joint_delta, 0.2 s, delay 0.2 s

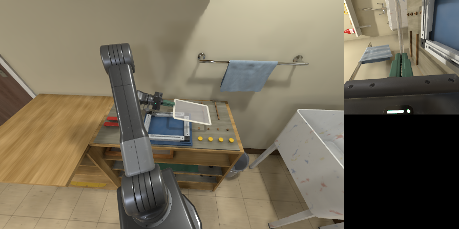R joints 5 61 90 -67 89 63, 500 -269 915, -42 -88 -21, 9 19 -98, 2. Torso joints 443. Base. Camera -93 -30 1486, 65 -26 -72, -37 -93 0

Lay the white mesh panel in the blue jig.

R373506480615566519498 B500500500
